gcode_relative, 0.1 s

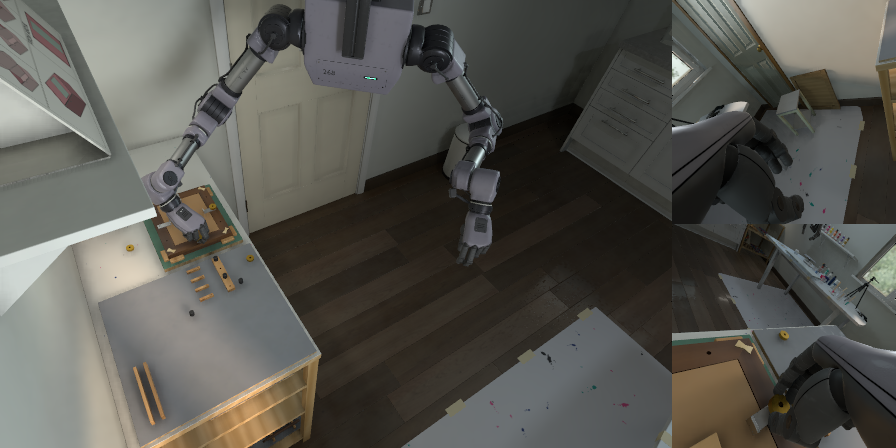R 380 -427 61, 0 3 -100, 28 96 3, 17, tips 14 31 124, 22 63 126, 5 62 124, -11 40 61, -27 38 56. L 401 401 202, 0 -1 -100, -100 1 0, 34, tips 15 -23 124, 23 -71 125, 5 -71 125, -11 -40 66, -27 -38 60. Base. Camera 1228 66 1142, -68 -4 -73, -14 99 8

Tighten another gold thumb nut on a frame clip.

T1 G91 G1 X-0.9 Y0.3 Z0.0 A-0.4 B0.4 C-11.3 S2.3
T1 M100 (ring) 0.0 1.0 -1.9
T1 M100 (little) 0.0 0.0 -1.0
T2 G91 G1 X0.0 Y0.0 Z0.0 A0.0 B0.0 C0.0 S34.0
